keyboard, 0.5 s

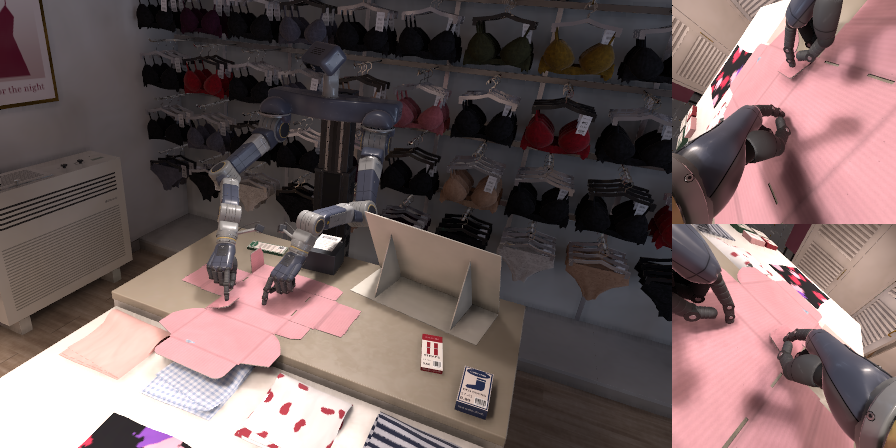R -272 805 1238, 9 98 -15, -10 -14 -99, 0, tips 33 78 94, 28 111 121, 6 40 64, -10 38 59, -22 37 55. L -104 806 1224, 8 100 -2, 65 -4 76, 0, tips 33 -78 94, 29 -112 121, 6 -40 64, -10 -37 59, -22 -38 55. Base. Camera 820, 3 41 91, 100 -7 0

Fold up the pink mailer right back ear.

R> d1 r6 w2 j2 index 0 -1 0 L> index -1 4 0
